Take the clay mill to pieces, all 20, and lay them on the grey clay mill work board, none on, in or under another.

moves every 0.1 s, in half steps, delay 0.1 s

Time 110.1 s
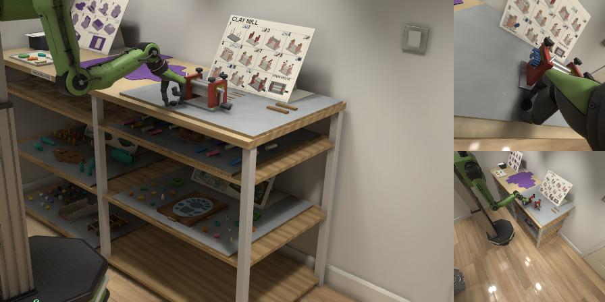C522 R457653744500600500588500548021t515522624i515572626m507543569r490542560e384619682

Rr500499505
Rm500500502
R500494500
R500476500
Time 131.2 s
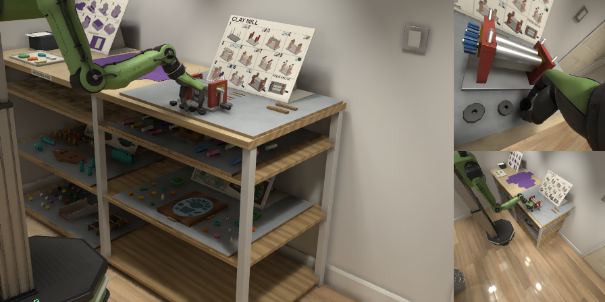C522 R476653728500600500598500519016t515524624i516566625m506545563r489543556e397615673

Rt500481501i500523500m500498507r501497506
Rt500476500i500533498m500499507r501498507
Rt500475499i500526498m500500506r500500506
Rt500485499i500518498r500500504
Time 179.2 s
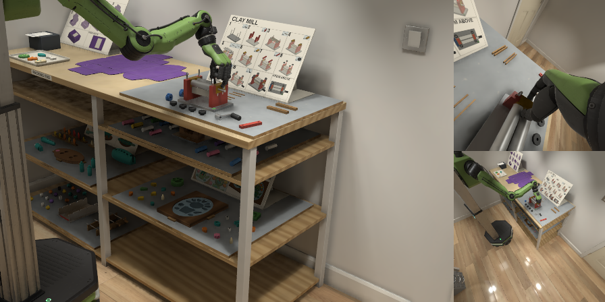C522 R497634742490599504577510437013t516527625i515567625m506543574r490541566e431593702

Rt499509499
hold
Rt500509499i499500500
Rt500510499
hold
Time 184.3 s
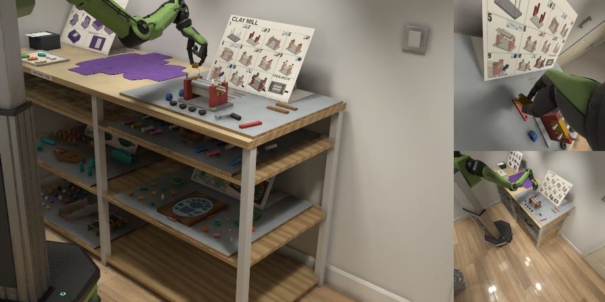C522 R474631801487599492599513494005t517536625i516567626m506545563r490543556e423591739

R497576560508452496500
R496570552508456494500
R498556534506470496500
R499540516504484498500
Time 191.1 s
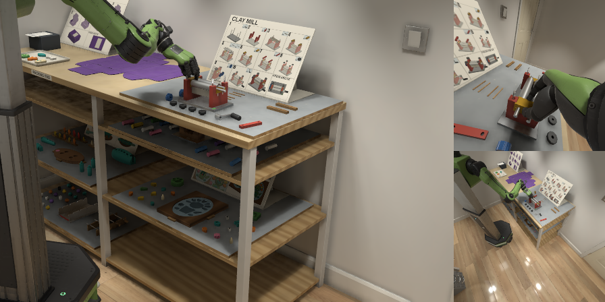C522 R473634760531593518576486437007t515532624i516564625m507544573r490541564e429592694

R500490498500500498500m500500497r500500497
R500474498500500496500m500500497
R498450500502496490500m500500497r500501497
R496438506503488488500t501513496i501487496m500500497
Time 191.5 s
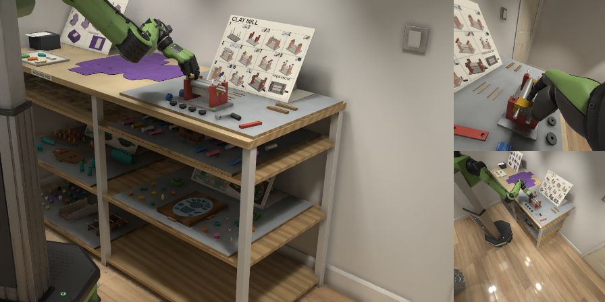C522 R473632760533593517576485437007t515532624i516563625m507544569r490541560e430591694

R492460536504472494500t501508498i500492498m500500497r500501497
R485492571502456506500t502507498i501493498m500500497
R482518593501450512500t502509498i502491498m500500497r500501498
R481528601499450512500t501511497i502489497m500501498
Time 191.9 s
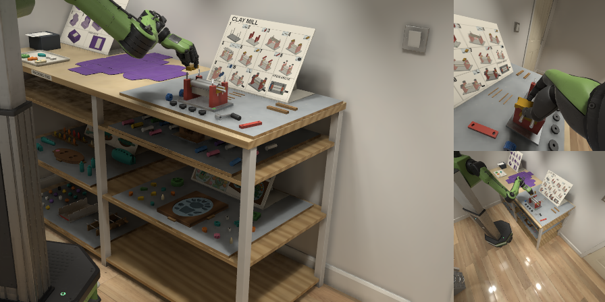C522 R471624768532591526586483452007t515531624i515564625m507544565r490542557e432589694

R481532603500450510500t501513496i502488496m500501498
R479532601502450508500t501515495i502486495
R479534601502452504500t502516495i502485495
R479534603502454502500
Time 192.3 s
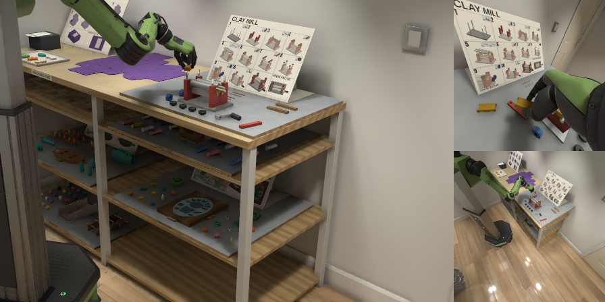C522 R467631789514593533598490485007t515531624i516563625m507545563r490543556e426597703

R479534603502456500500
R477534603502458498500
R477534603502458494500
R479536599502460492500
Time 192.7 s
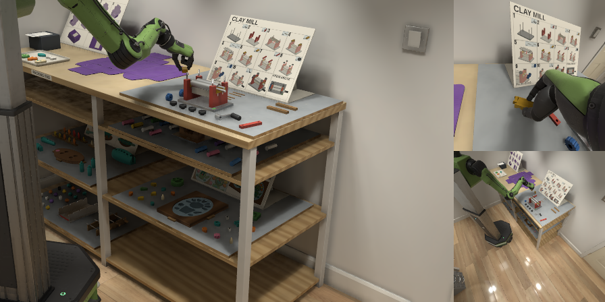C522 R462638810503593536598491517007t515532624i516563625m507545562r490543556e418603716

R482546579502468494500
R487556557500476496500
R493552528500486498500
R496538510
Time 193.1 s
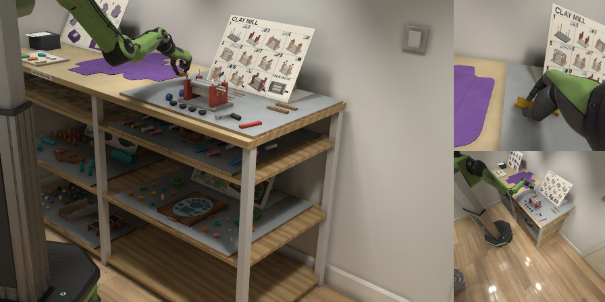C522 R458648827498593536591487539007t515532624i516563625m507545562r490543556e411604730

R500520500502498500500
hold
hold
hold
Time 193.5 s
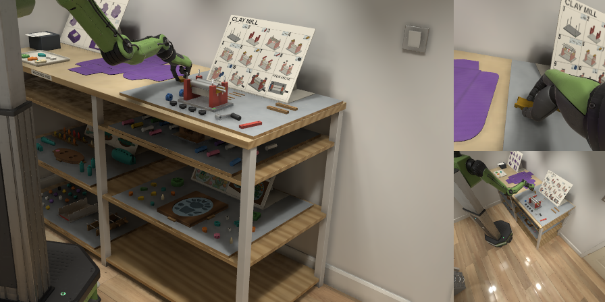C522 R458653829497593536590486542007t515532624i516563625m507545562r490543556e410605732

Rt501508498i501492498
Rt501500500i500499500
Rt500498500i500501500
Rt500497500i500502500
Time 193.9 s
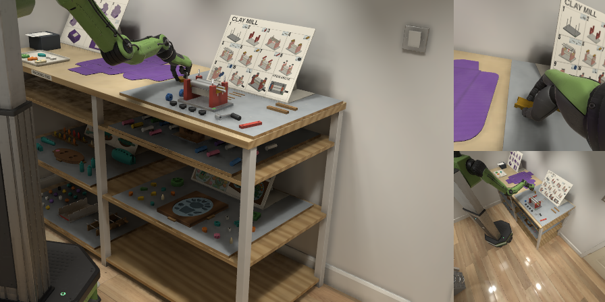C522 R458653828497593537590486542009t515530624i515564625m507545562r490543556e410605732

Rt500497500i500503500
Rt500492500i500507500m500499503r500499502
Rt500490500m500498507r500499505
Rt500490500m500498507r500499505
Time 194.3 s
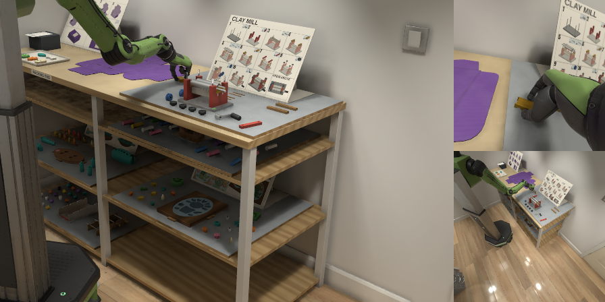C522 R458653829497593537590486542016t515526624i515570625m507544564r490542557e410605732

Rt500492500m499500506r500499506
Rm499501505r500499505
Rr500499504
Rt499496501
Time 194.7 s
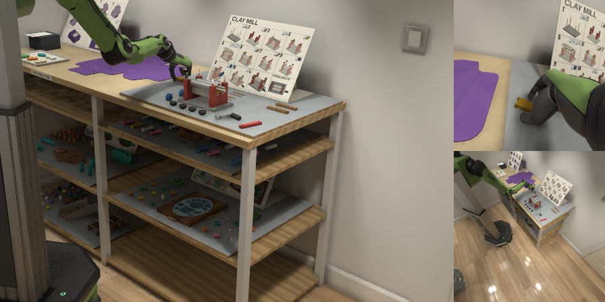C522 R458653829497593537590486542023t516520624i515573625m506543572r490541564e410605732

R496492498500498498500t499497501m500500501r500500501
R492474496502496494500r500500501
R482458493507486486500t500501500
R463450488513470475500t500504500
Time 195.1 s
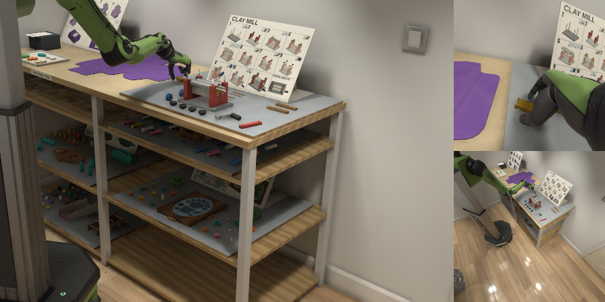C522 R457649828499593537588483544026t515517625i516573625m506543574r490540566e410605730

R447452482517460469500
R439456481518456465500
R437460481518456465500
R433460479518458465500
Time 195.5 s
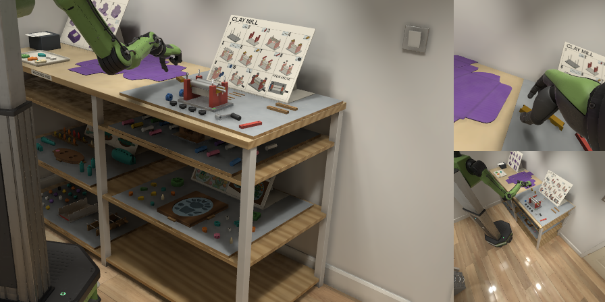C522 R447639825508587549566459563022t515520625i516573625m506543574r490540566e410608716

R431458477520458465500
R429456475522458465500
R427454475522460465500
R425454473524462465500
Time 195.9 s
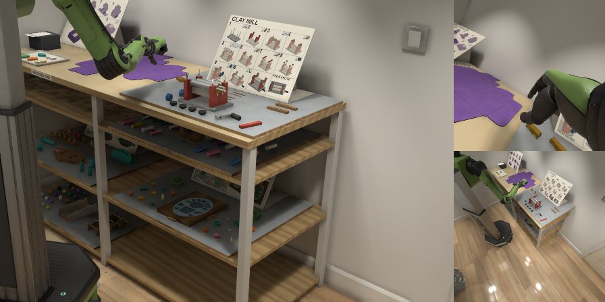C522 R433629821512576564532436570022t515521625i516573625m506543574r490540566e410609702

R433458475525468471500
R447468480521476477500
R467480488513486485500
hold
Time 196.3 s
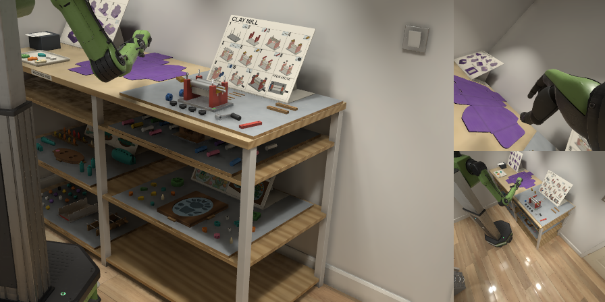C522 R420621817512563577503422563022t515521625i516573625m506543574r490540566e409608693

R498498498502498500500
hold
hold
B500500497
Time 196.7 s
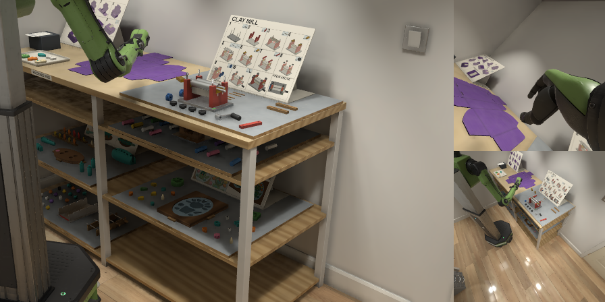C522 R419620817511561578501421562022t515521625i516573625m506543574r490540566e409608692

B502500488
B504500475
B506500462
R502500500 B508500450
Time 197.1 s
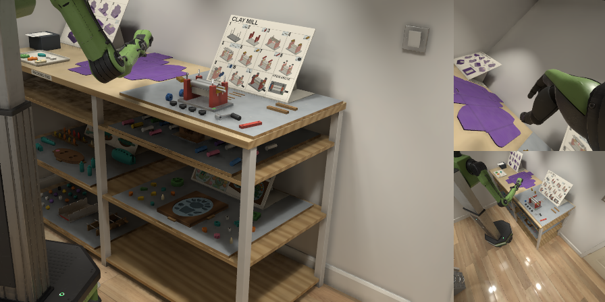C522 R425620813515561578504421561022t515521625i516573625m506543574r490540566e409608689

R502500498 B510499439
B511499431
B511499426
B512499423
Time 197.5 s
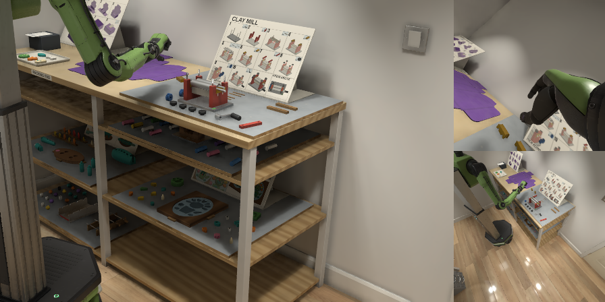C522 R445620797528561574515421560022t515521625i516573625m506543574r490540566e408608678

B512499421
R500500500 B512499422
B512499426
B511499432
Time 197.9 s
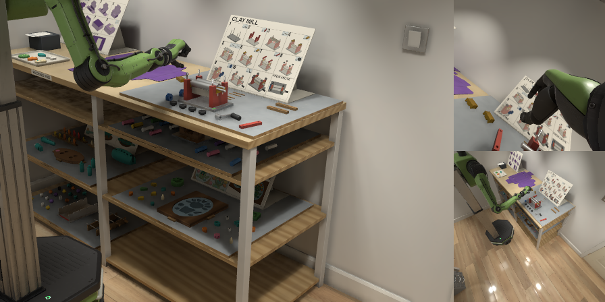C522 R466620771544561565528421555022t515521625i516573625m506543574r490540566e403608664

B509499440
B508499449
B506500461
B504500474
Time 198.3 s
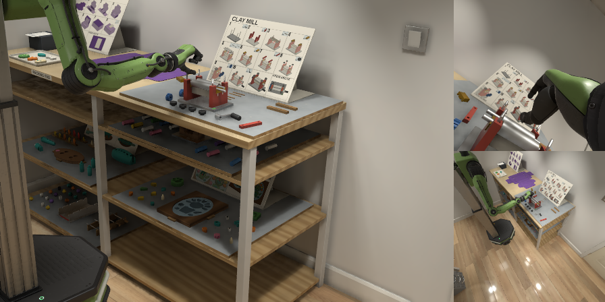C522 R478620749555561557537421549022t515521625i516573625m506543574r490540566e397608654

B502500487
R498498504
hold
hold
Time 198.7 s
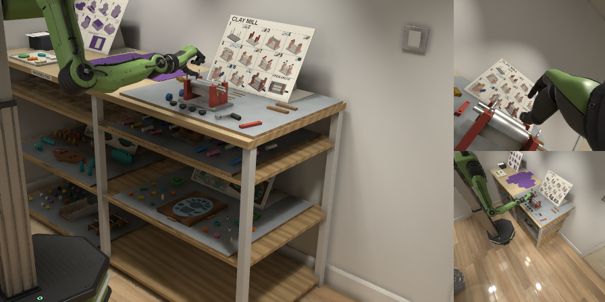C522 R479620745557561555539421548022t515521625i516573625m506543574r490540566e394608652

hold
R502524498
R504548498500504498500
R508566504498506498500
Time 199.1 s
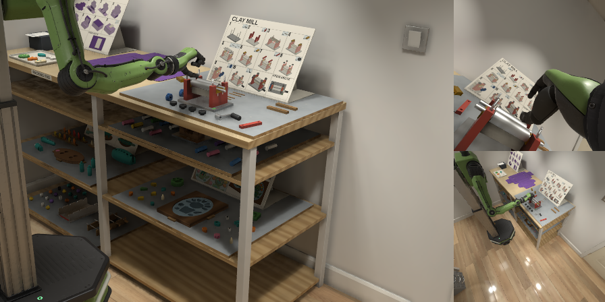C522 R480624744557561555539421548022t515521625i516573625m506543574r490540566e394608653

R513568511496508496500
R515558517496508496500
R515542519496506496500
R511522512
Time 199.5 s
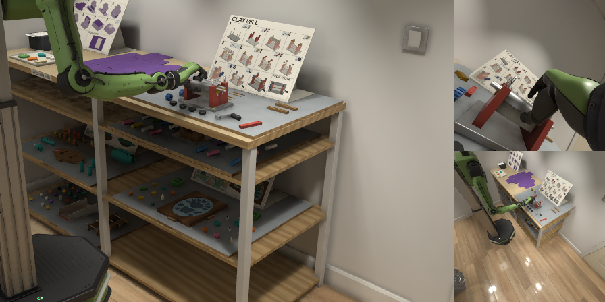C522 R483636747561561550539421547022t515521625i516573625m506543574r490540566e390613662

hold
R500498500500500500500
hold
hold
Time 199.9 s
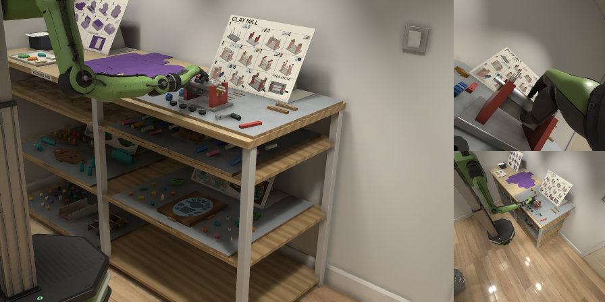C522 R483638748563561549539421547022t515521625i516573625m506543574r490540566e391614665

hold
Rt500505500i499495500
hold
Rt500505500i500495500
Rt500505500i500494500
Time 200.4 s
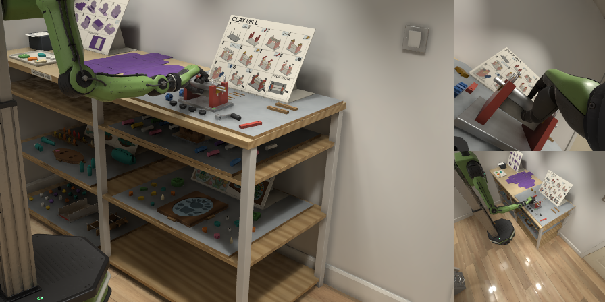C522 R483638748562561549539421547017t515525625i515569626m506543574r490540566e391614665

Rt500505500i500499500
Rt500502500
R500502500t500507498i501491498r500500499
Ri501490498m500500498r500500498
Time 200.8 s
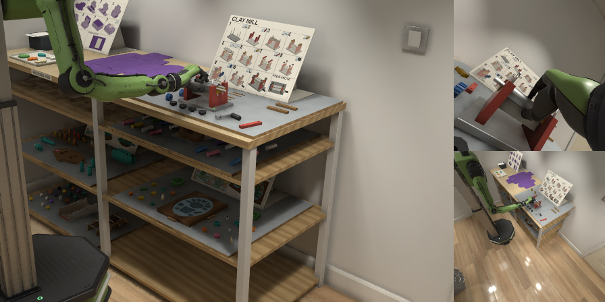C522 R483638748563561549539421547013t515528625i515569626m506544574r490540566e391614665

Rr500500497
Rt500507498i501492498m500500497
Rt501508498i502491498r500501498
Rt501510498i502490498m500500498
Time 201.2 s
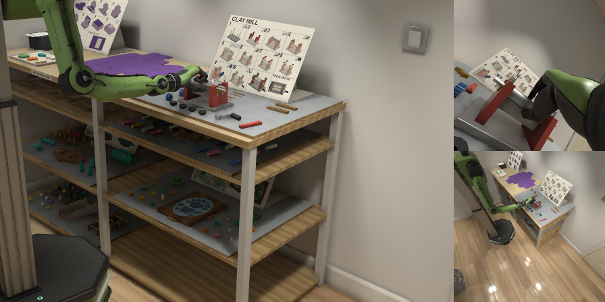C522 R483638748563560549539421547010t515529624i515565625m506544571r490540563e390614665

R502492500t501511497i502489497m500500498r500501498
R500476500t501512497i502488497
R500452502500498502500t501514496i501487496m500500498
R500428500502498502500t501516496r500500499
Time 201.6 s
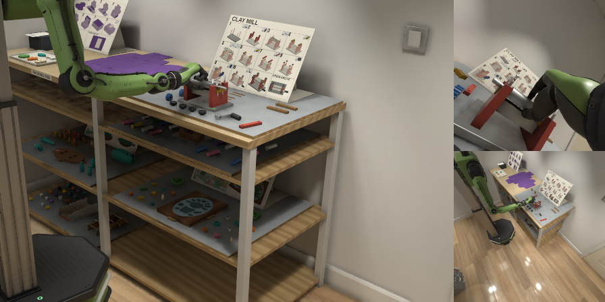C522 R484635748562561549539421548009t515529624i516564625m506544569r490542561e391614664

R506422510502500502500i502486496
R521436529500508502500t501518494i502485495m500500499r500500499
R541464556494516506500
R558496579484518511500t502520493i503483494m500501499r500500498
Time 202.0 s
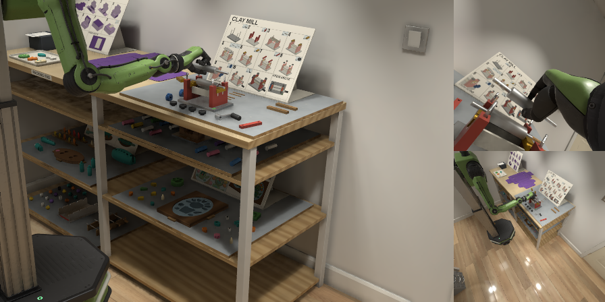C522 R487621751562562548543422546009t515529624i515563625m506544567r490542560e395612663

R566514593475518515500
R568518595467512522500t502522493i503481493m500500498r500501499
R568518593461508526500t502523492i503480492r500501499
R568518589455502532500t503524492i504479492
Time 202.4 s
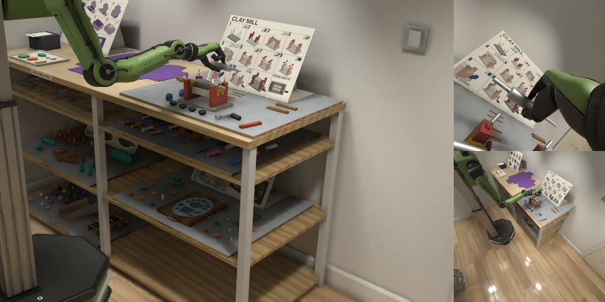C522 R500625769557577527557439554009t515530624i515563625m506544566r490542558e403614691

R560520579455496532500t503525491i504478491m500500499
R549526566463494528500
R532548545475492519500t503527490i503476490m500501499r499500499
R519570525484494511500t503528489i504475490m500501499
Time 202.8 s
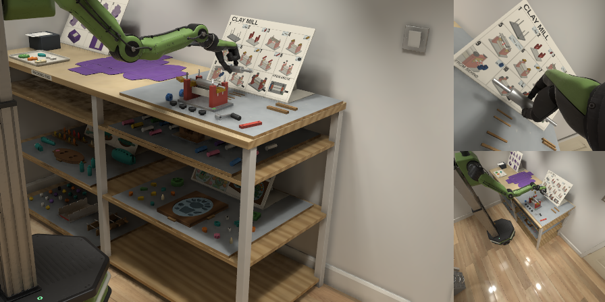C522 R512631784539592504565469569009t515530624i516563625m506544565r490542558e419599717

R506586510492496506500
R504582502
R502570500502500498500
R500548498t506527490i501474489m500500499r500501499
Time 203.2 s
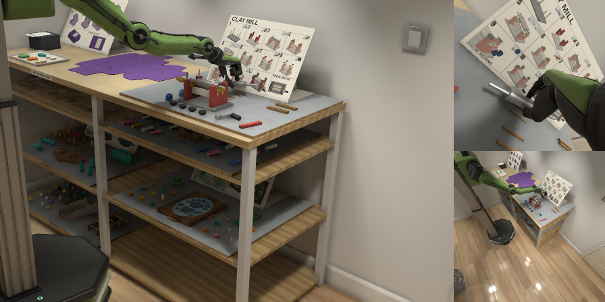C522 R513648786535594500565476572008t514531624i519563625m506545564r489542557e425590725

R498526498
hold
R498504498500500500500
R498504500
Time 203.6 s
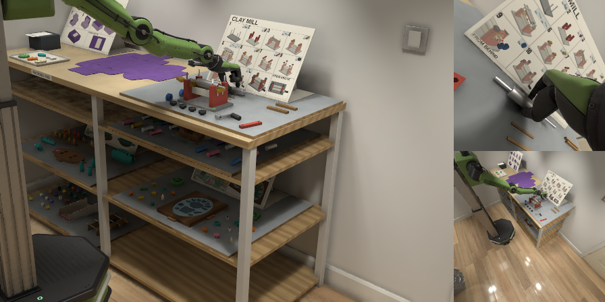C522 R514652786536593502564474572009t516530624i515563625m506545563r489543556e427587727

hold
Rt502514496i502486496
Rt501500500i500499500
Rt500498500i500501500
Rt500497500i500502499
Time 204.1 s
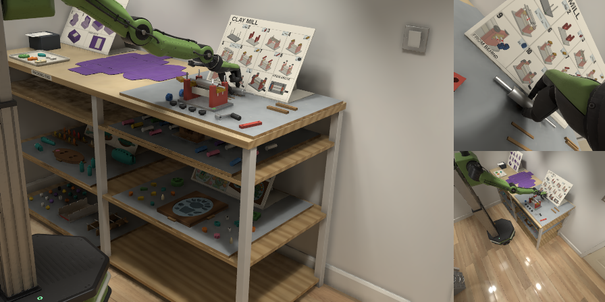C522 R513652786536593502564474572010t516530624i515565626m506545563r489543556e427587727

Rt501495500i500502499
Rt501490501i500506500m500500502r500499502
Rt500488501i500507500m500499507r500499505
Rt500488501i500504500m500498507
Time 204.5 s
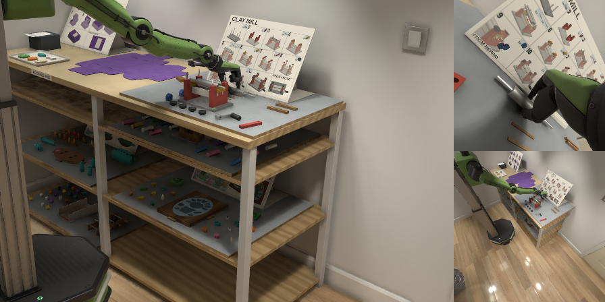C522 R513652787536593502564474572013t515529623i515569625m506545563r489543556e427587727

Rt500488501m500499507r500499505
Rt500488501m500500505r501499504
Rr501499504
Rt501489501r500499503
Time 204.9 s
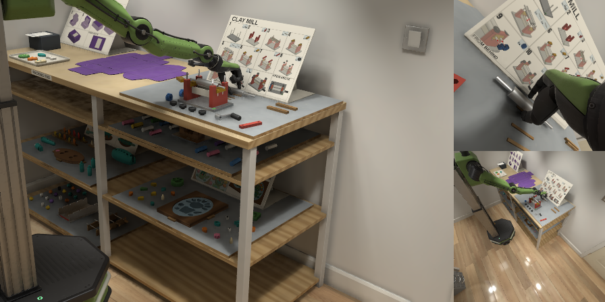C522 R513652787536593502564474572020t515523623i515573625m506543572r490541563e427587727

R500496496t501489501m500500501r500499502
R500478496
R496460492498500502500t501493501
R487446485494500502500t500503500
